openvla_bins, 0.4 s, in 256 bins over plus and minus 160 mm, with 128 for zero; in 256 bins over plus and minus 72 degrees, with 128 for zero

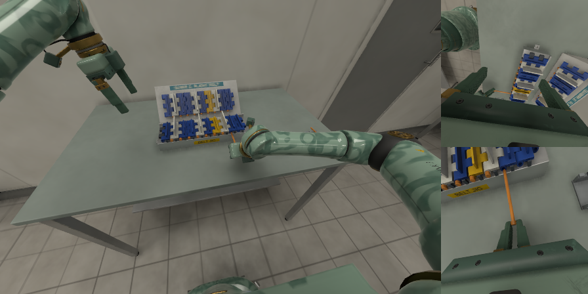R 74 24 590, -13 17 98, 98 -14 15, 10. L -278 -147 441, 20 65 73, -19 -71 68, 110. Base. Head -11 46. Camera 1343, 0 -70 -72

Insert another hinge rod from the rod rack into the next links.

124 116 140 128 128 128 1 128 128 128 128 128 128 255 128 128 128 128 128
